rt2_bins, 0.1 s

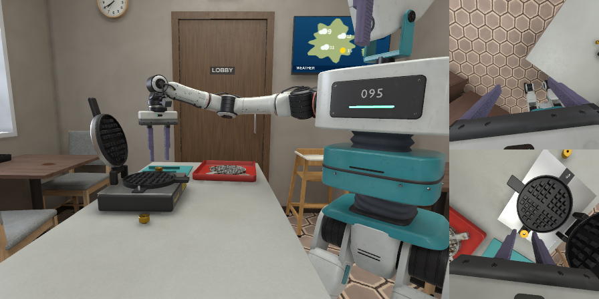R 406 -601 122, 0 0 -100, 96 -26 0, 42. L 475 157 387, 0 0 -100, 0 -100 0, 128. Base. Camera 829 217 290, -67 -73 -15, -74 67 1

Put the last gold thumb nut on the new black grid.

0 130 134 130 128 128 154 172 128 128 128 128 128 128 0 128 128 128
